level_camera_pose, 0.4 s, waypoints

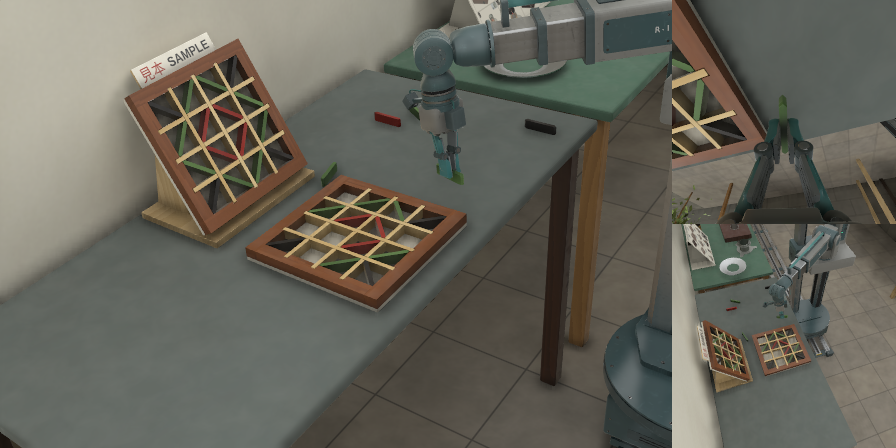R 141 830 1398, 10 99 -12, 81 -1 59, 7. Camera 910, -5 56 83, 100 9 0
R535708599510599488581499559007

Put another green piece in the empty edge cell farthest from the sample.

R518708569504598482598499522000
